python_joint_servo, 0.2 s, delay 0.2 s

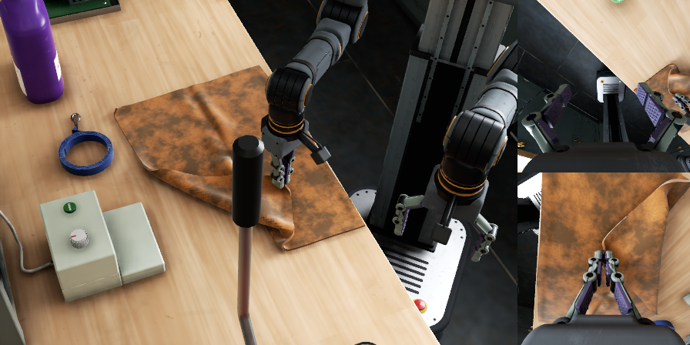R joints 4 3 104 3 -107 -67, 439 -228 38, 0 0 -100, 93 -37 0, 4. L joints 46 -17 69 -13 -116 7, 599 84 204, 0 0 -100, 0 -100 0, 106. Torso joints 883. Camera 1313 58 1103, -61 -23 -75, -39 92 3
right.servo_j([0.063, 0.044, 1.811, 0.047, -1.868, -1.177])
right.gripper.move(0.004)
left.servo_j([0.808, -0.305, 1.199, -0.234, -2.018, 0.121])
left.gripper.move(0.106)
torso.move(0.883)

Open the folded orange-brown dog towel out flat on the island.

right.servo_j([0.074, 0.047, 1.822, 0.051, -1.893, -1.175])
right.gripper.move(0.000)
